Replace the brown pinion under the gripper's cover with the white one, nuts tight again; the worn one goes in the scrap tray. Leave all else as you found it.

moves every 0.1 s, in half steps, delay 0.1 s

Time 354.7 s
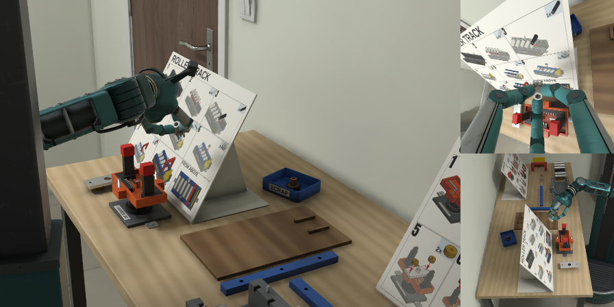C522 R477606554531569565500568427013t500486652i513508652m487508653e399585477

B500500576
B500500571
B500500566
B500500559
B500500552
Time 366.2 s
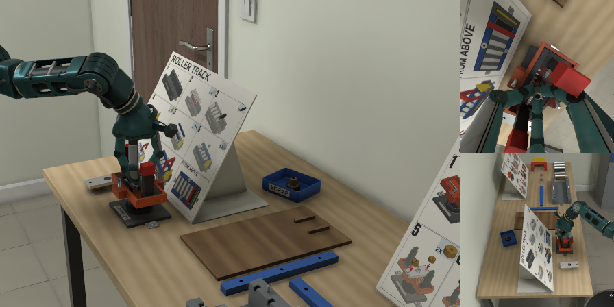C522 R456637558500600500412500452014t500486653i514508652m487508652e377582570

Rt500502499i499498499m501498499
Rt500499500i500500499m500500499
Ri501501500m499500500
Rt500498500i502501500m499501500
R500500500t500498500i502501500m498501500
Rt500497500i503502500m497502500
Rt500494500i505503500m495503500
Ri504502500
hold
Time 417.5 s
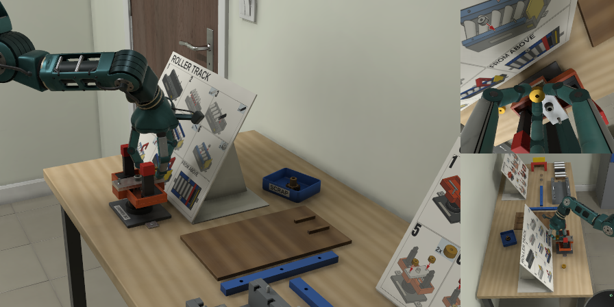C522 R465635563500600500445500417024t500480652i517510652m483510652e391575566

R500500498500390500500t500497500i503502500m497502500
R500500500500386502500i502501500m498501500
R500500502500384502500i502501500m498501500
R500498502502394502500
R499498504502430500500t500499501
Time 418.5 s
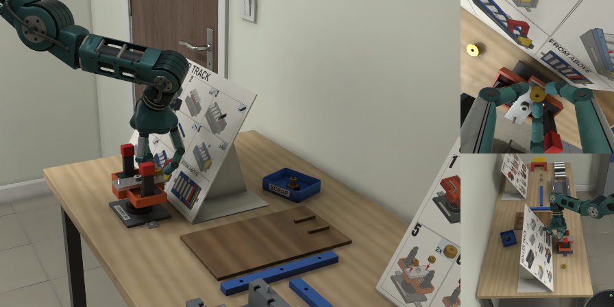C522 R465635563500600500555500417032t500475653i521512652m479512652e413558563

Rt500505500i497498501m504497500
hold
Rt500505500i496498500m504497500
Rt500505500i495497500m505497500
Rt500501500i495497500m501500500
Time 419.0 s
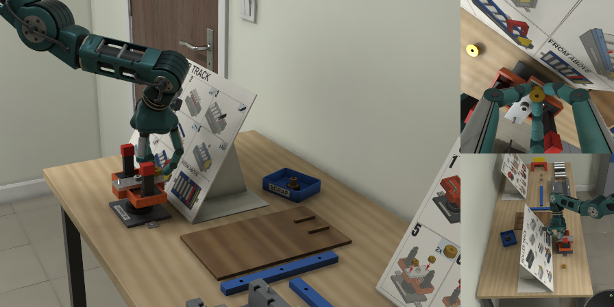C522 R465635563500600500555500417023t500480653i517510653m483510653e413558563

Rt500503498i497498498m503498498
Rt500508496i491495495m510494495
Rt500511495i488493493m513492493
R500498500498524500500
R500498500498568500500i489494494
R500500500500602500500
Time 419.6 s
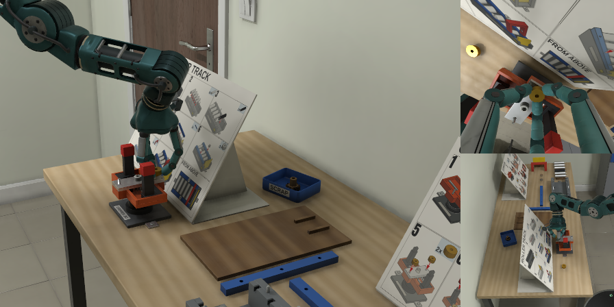C522 R465635563500600500551500414020t500481652i516509652m484509652e412559563

R500498500500614498500
R500498500500616498500t500512495i487493493m514492493
R500500500500616498500t500513494i486492492m515491491
R500498500500592498500i485491492m516490491
R500498500500548498500t500513494m516490491
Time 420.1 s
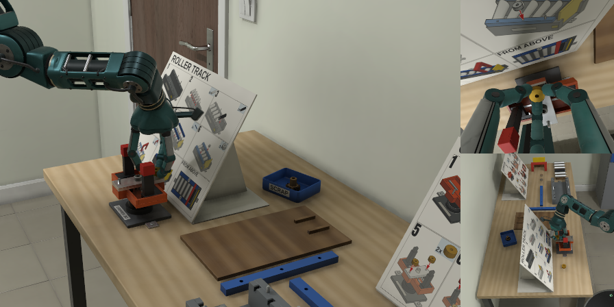C522 R465635563500600500459500409020t500482652i515509652m484509652e394574565

R502498500500514500500t500511495i487493493m513492493
Rt500509496i490494494m511493494
Rm511493494
Rt500505498i495497497m506496497
Rt500501500i500500501m501500500
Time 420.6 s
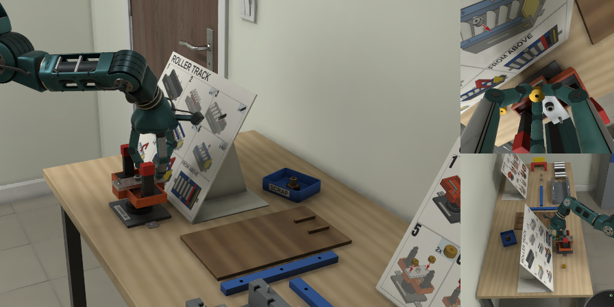C522 R465635563500600500440500420020t500482652i516509652m484509652e391576567

R500500500500498500500t500499500i501500500m499500500
R500500500500496500500t500498500i501501500m499500500
R500500500500472500500t500498499i501501499m499501499
R500500500500432500500t500497500i502501500m498501500
R500500500500400500500t500496500i503502500m497502500
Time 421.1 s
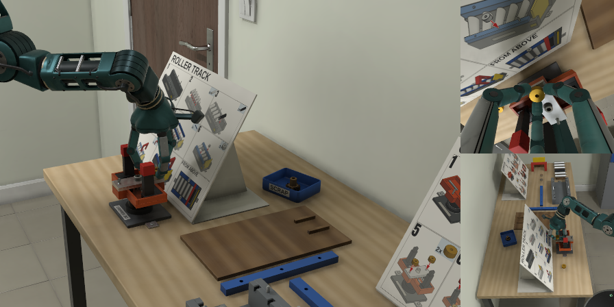C522 R465635563500600500451500413025t500479652i518510652m482511652e392575566

R500500500500388500500i503502500
R500500500500386502500
R500500500500386502500
R500498502502410502500
R499498504502452502500
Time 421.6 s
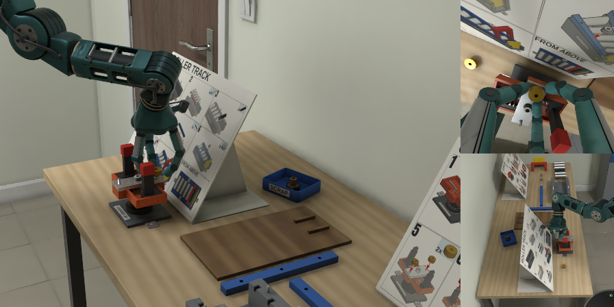C522 R465635563500600499545499411032t500476652i521512652m479512653e409563563

hold
hold
hold
Rt500505500i496498500m505497500
R500500500
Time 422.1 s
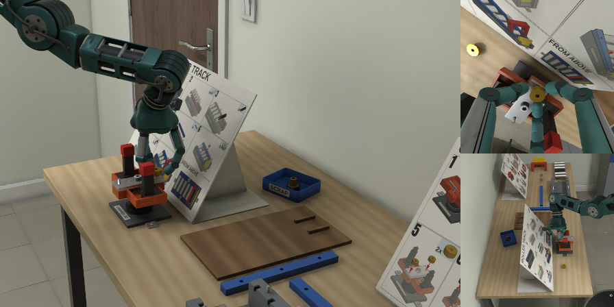C522 R465635563500600500556500417032t500476652i521512652m479512653e413558563

Rt500505500i496498500m505497500
Rt500505500i496498500m505497500
Rt500500499i496498500m501499500
Rt500502499i499499499m503498498
Rt500507497i493496496m509495495
Rt500511496i488493494m514492493
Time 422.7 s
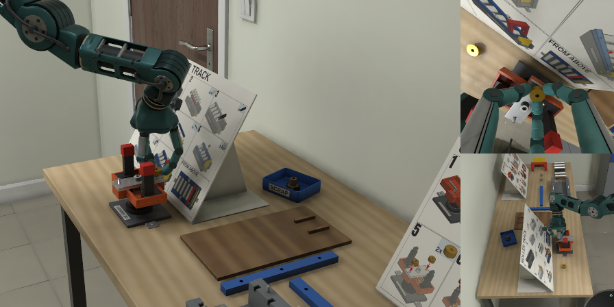C522 R465635563500600500555500417022t500480653i517510653m484509653e413558563

R500500500500524500500
R500500498498568498500m512493494
R500500498498602498500
R500500498500614498500t500511495i488493493m514492492
R500500498500616498500t500512494i487492492m516491491
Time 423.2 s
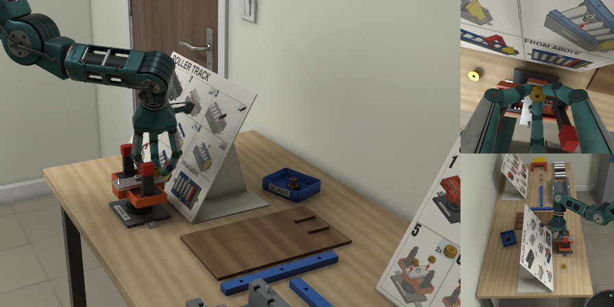C522 R465635563500600499509499400020t500481652i516509652m484509653e405566563

R500500498500618498500t500513494i485491491m517490490
R500500500500592498500
R500498500500550498500
hold
Rt500509496i490494495m512493494
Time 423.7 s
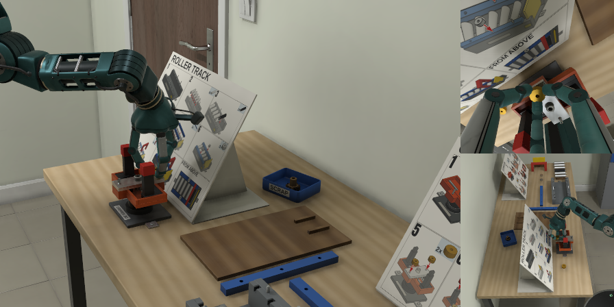C522 R465635563500600500440500420019t500482652i516509652m485509652e391576567

hold
Rm512492494
hold
R498498498
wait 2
Rt500507497i491495496m510494495
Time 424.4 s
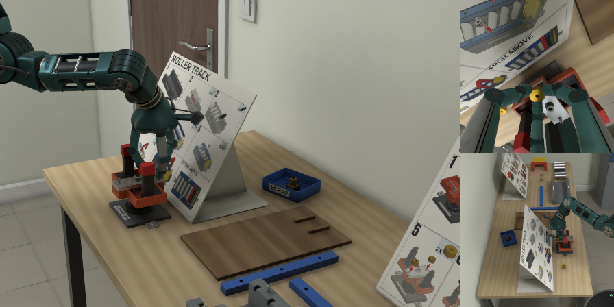C522 R465635563500600500440500420020t500482652i516509652m484509653e390576567

R498498498500498500500t500502499i497498499m504498499
Rt500499500i501500500m499500500
R498500498500490500500t500499500i501501500m499501500
R498500498500454500500t500499500i502501500m498501500
R500500500500412502500t500498500i502501500m498501500
R500500500500390502500t500497500i503502500m495503500
